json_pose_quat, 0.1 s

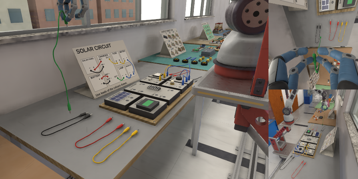R 757 249 430, 15 17 -97, -99 9 -13, 22, tips 18 -20 130, 18 18 128, -18 15 146, -18 -7 144. Base. Camera 128 772 451, 51 -78 -37, -84 -54 -1
{"arm": {"position": [0.757, 0.249, 0.430], "rotation": [0.111, -0.674, 0.730, 0.013], "gripper": 0.022, "thumb": [0.018, -0.020, 0.130], "index": [0.018, 0.018, 0.128], "middle": [-0.018, 0.015, 0.146], "ring": [-0.018, -0.007, 0.144]}, "base": [0.000, 0.000, 0.000]}

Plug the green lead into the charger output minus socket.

{"arm": {"index": [0.018, 0.017, 0.128], "middle": [-0.018, 0.002, 0.141], "ring": [-0.018, 0.004, 0.139]}}
